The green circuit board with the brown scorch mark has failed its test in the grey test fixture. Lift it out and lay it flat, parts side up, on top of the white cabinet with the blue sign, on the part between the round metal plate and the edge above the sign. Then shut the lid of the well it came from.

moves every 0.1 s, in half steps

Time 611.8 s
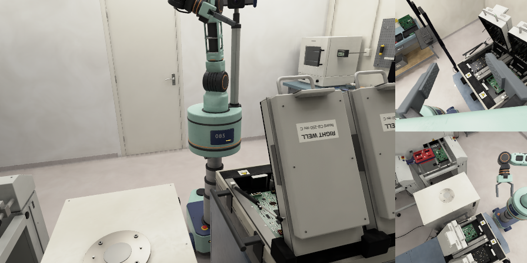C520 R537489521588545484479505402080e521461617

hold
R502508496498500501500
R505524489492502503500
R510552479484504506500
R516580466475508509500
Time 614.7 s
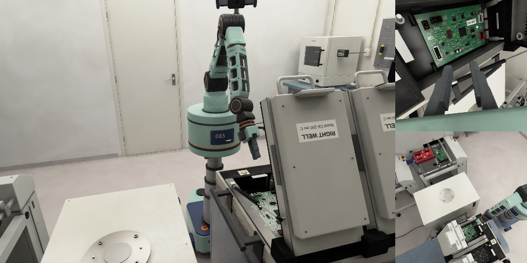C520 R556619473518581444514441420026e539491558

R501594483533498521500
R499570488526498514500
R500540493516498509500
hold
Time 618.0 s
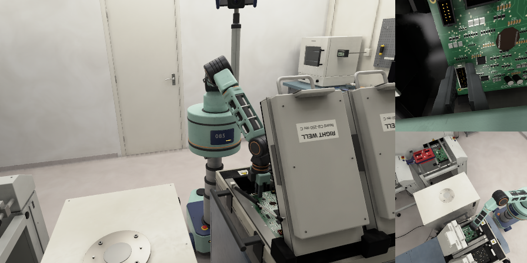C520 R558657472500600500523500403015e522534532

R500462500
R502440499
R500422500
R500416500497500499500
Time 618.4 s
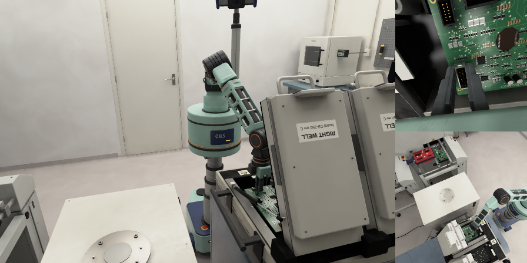C520 R558648472500600500523500403015e521529534

R500428500
R500446500
R500472500
hold
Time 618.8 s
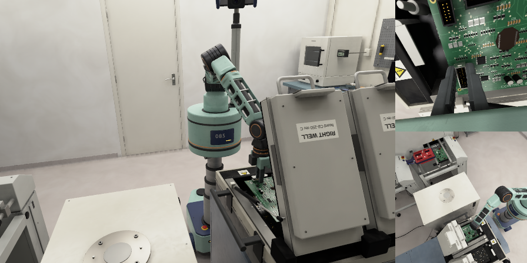C520 R558640472500600500523500403015e520523537

R500494500
hold
R500496500496500498500
Re507490503
hold
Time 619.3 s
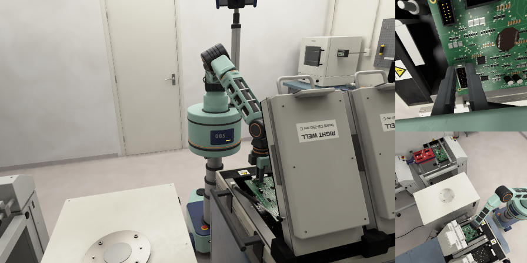C520 R558640472501600499523499403015e520522537

hold
hold
hold
R498486508497502499500
R495474518
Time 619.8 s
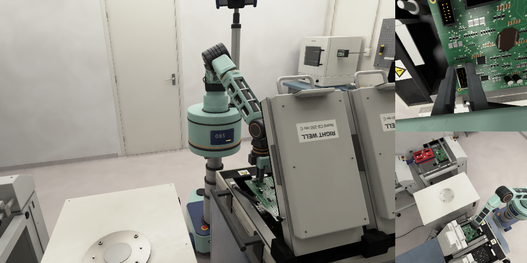C520 R558640472501600499522499403015e521521537

R487446538497504499500
R478424558499504498500e463426542
R467406573500510500500e448410556
R451402578500516500500
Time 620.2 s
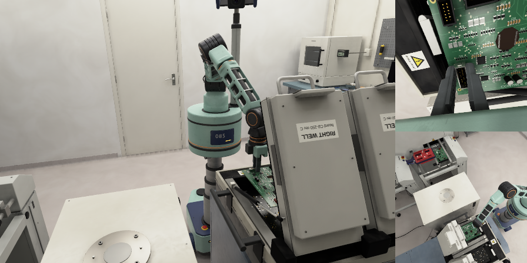C520 R555630479501600498520498402015e516510543

R428414569500526500500
R409432558499536498500
R396460538501544497500e438454551
R389480521500546500500e438478536
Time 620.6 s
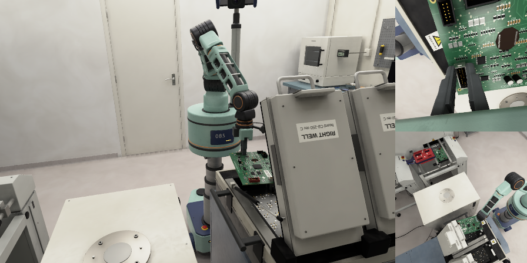C520 R542618490500600498502498400015e507497554

R388498509500548500500e442494524
R390506504500548500500e453496519
R391508502499548498500e453500517
R390508501497548499500e446506516
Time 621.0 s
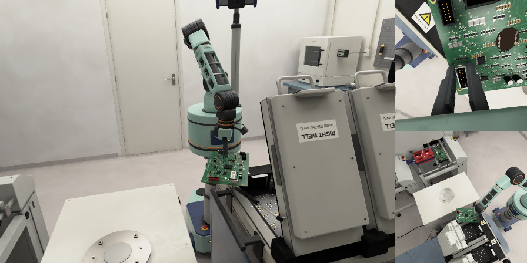C520 R524618491500600500474500403015e498496558

R389508499498546501500e444510518
R389508499498546501500e448510515
R392510500498546501500e445516515
R391512498498548501500e444518513
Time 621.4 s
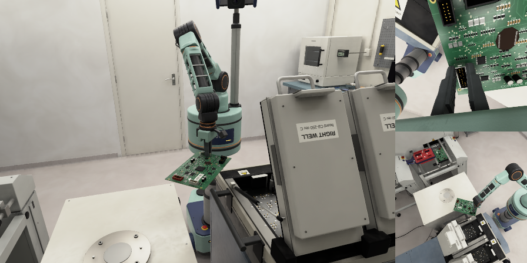C520 R508620491500600500452500412015e489498561

R389518499498548501500
R386524499498548501500
R384534498497548502500e448534505
R381542495497548502500e440546504
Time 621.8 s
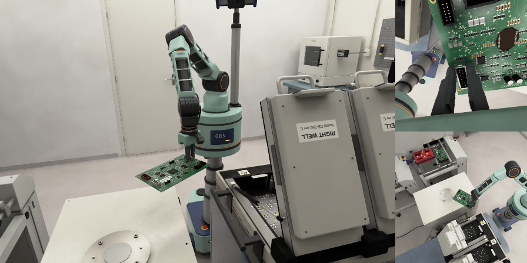C520 R488624491500600500427500431015e480502562

R379552494498546501500e440556499
R377562492498546501500
R382572492498542501500
R385580490497540502500e449580488
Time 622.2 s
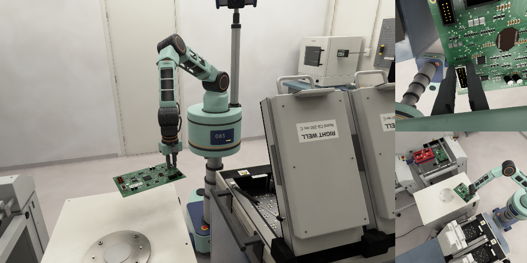C520 R467634490500600500412500453015e470513562

R392588490497536502500e445592489
R400596490497532502500
R417604490498526501500
R432610492498520501500
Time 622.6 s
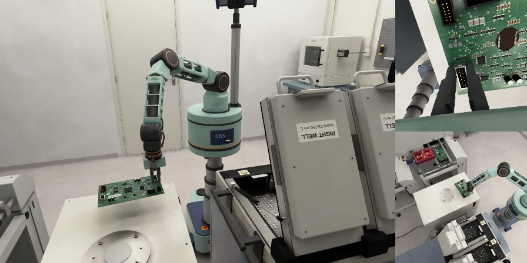C520 R450650488500600500404500471015e461529560

R458608494498514501500
R477598498
R491574501498502504500
R497550502498500504500
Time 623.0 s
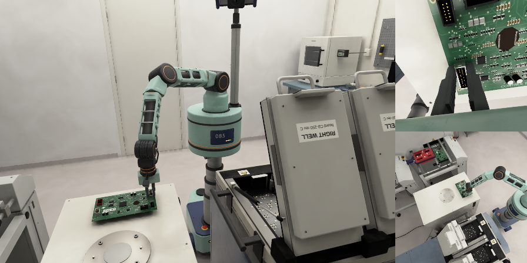C520 R445667488500600500403500477015e459544557

R497530499
R498518501499502503515
R497508502501502502507
R500502500
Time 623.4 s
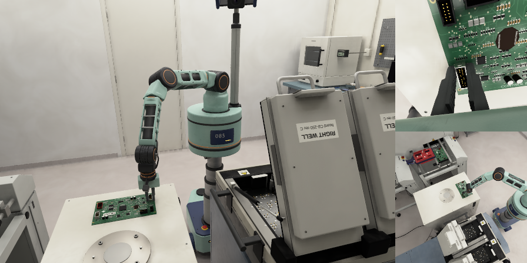C520 R444671488499600500403499478015e459547556

R503500498502500499500
hold
R507506500
R503502498
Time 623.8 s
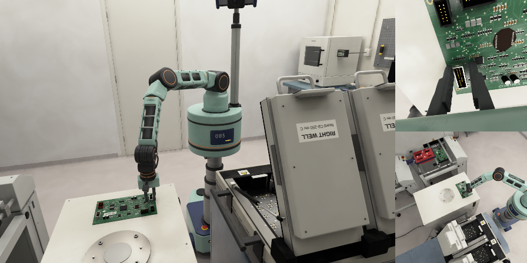C520 R444671488500600500402500478022e459547556

hold
hold
hold
hold
R500484500495498503500
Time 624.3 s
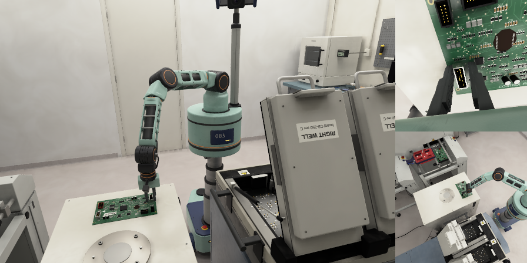C520 R445671487500600500403500478021e459547556

R501462497489496505500
R503422493479492512500
R509390489471488517500e525366524
R527372482464484522500e553346518
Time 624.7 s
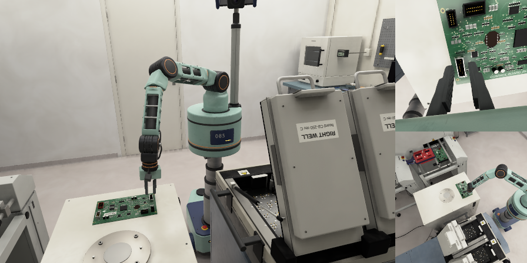C520 R445659486493599488404490474022e460535559

R548370475463480524500
R572378471466476525500
R587386469469474523500
R593396470474474522500
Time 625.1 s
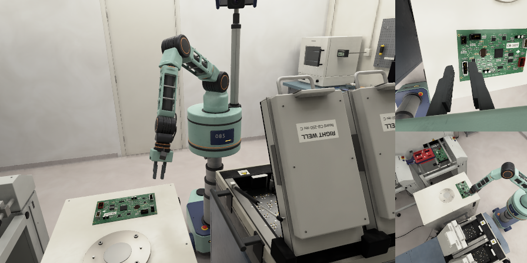C520 R457639481483593467411471465022e476511558

R589406472477476520500
R583412474480478520500
R582416475483480518500
R580414476483480518518
